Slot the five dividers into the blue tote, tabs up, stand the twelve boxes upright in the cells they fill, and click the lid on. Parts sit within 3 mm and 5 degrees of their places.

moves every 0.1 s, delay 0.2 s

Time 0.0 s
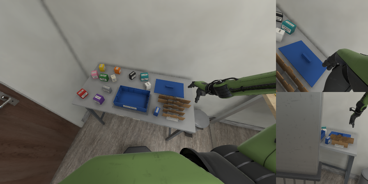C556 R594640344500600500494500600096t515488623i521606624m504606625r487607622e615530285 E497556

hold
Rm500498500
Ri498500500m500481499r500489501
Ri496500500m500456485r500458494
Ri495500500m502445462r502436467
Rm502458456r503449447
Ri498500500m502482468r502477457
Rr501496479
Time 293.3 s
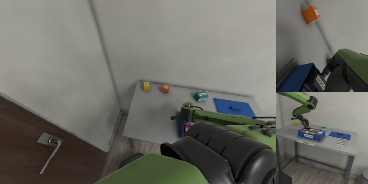C552 R588657327549587491519499598018t515524624i515569625m506545567r490541559e616580272 E475552

Rt500499500i500501500
Rt499497500i500503500
Rt500496500i500504500
hold
Ri500504500
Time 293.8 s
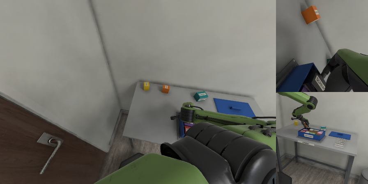C552 R588657327549587491519499598021t515522625i515571625m506545567r490541559e616580272 E475552

hold
Ri500504500
hold
Ri500504500
Ri500504500
hold
Ri500505501
hold
R500499501
R500495501i500502500e500495500
R500489500i500498500m500499504r500499503e500489499
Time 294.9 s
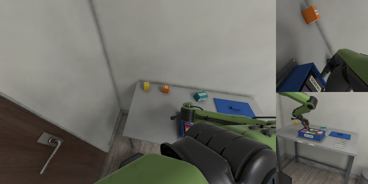C552 R588657327549587491519499598027t515519625i515577626m506545567r490541559e616580272 E475552

R500487499i500497500m500499505r500499505e500488499
Rm500500505r500499506
Rm500500504
hold
Rr500500501
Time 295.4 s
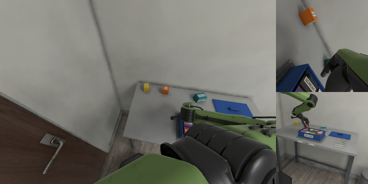C552 R588657327549586491519499598026t515519625i515575626m506544571r490540563e616580272 E475552

Rm500500501
R499499502t500496500i500504500
R495499514502501501500t500493500i500507500
R492500529504502503500i500506500
R486499546506503505500
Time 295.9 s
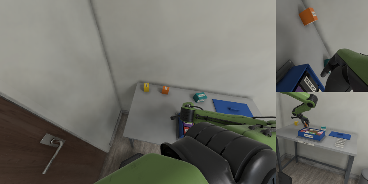C552 R588657327549586491519499598026t515518625i515576626m506544574r490540566e616580272 E475552

R483497557506504506500
R480496563506504506500
R480496565504504507500
R479497565503503507500
R478498565501502508500
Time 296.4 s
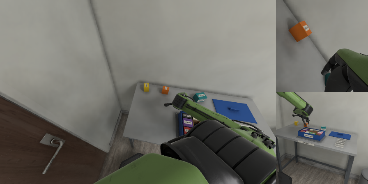C552 R580657351542591496525493596035t515512625i515581626m506544574r490540566e603602274 E475552

R475497564500501508500
R473495562499500508500
R476496551498499507500
R482498537498498505500
R491499519
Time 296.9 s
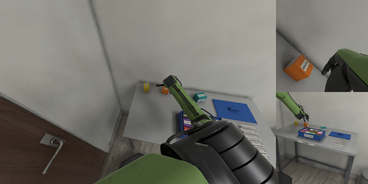C552 R567656383529596494530497595035t515512625i515581626m506544574r490540566e576615296 E475552

hold
hold
hold
R500501500
R499505501e500505500
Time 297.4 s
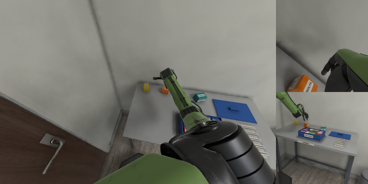C552 R562655393525597493528500596035t515512625i515581626m506544574r490540566e567614304 E475552

R499513500e500513500
R500521500e500521500
R500525500e500524500
R500523500e500524500
R499517500e500518500
